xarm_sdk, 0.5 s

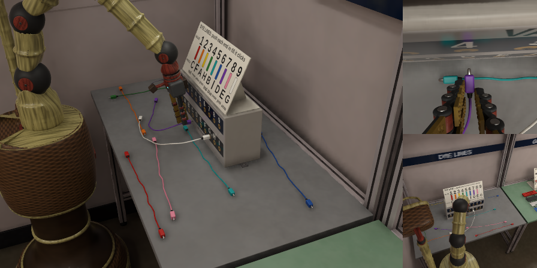R 531 -224 924, 17 0 -99, -1 -100 -1, 13. Base. Camera 76 -1594 1737, 31 80 -52, 93 -38 -3
arm.set_servo_cartesian([530.9, -224.0, 923.8, -179.7, -9.8, -0.7])
arm.set_gripper_position(82)
base.move(0.0, 0.0, 0.0)

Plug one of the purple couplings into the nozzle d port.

arm.set_servo_cartesian([551.2, -225.7, 925.0, -179.3, -10.1, -0.3])
arm.set_gripper_position(0)
base.move(0.1, 0.0, 0.0)
